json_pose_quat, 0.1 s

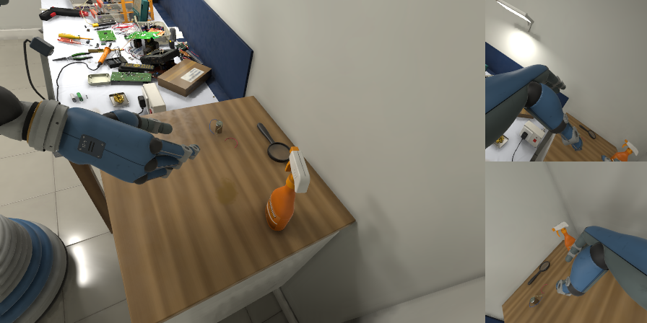R 831 -323 168, 77 34 -54, 40 -92 0, 43, tips 27 26 198, 27 120 199, 11 70 117, -19 65 105. L 638 56 380, 68 -62 -38, -72 -65 -23, 154, tips 26 17 196, 37 -167 199, 7 -168 200, -22 -169 194. Camera 719 -730 591, 40 52 -75, 88 -45 15
{"right": {"position": [0.831, -0.323, 0.168], "rotation": [0.098, -0.858, -0.179, -0.471], "gripper": 0.043, "thumb": [0.027, 0.026, 0.198], "index": [0.027, 0.120, 0.199], "middle": [0.011, 0.070, 0.117], "ring": [-0.019, 0.065, 0.105]}, "left": {"position": [0.638, 0.056, 0.380], "rotation": [0.135, 0.732, -0.394, 0.540], "gripper": 0.154, "thumb": [0.026, 0.017, 0.196], "index": [0.037, -0.167, 0.199], "middle": [0.007, -0.168, 0.200], "ring": [-0.022, -0.169, 0.194]}}

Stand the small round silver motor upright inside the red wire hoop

{"right": {"position": [0.873, -0.267, 0.145], "rotation": [0.072, -0.876, -0.135, -0.458], "gripper": 0.048, "thumb": [0.026, 0.024, 0.198], "index": [0.026, 0.126, 0.200], "middle": [0.011, 0.070, 0.120], "ring": [-0.019, 0.065, 0.106]}, "left": {"rotation": [0.135, 0.731, -0.395, 0.540]}}
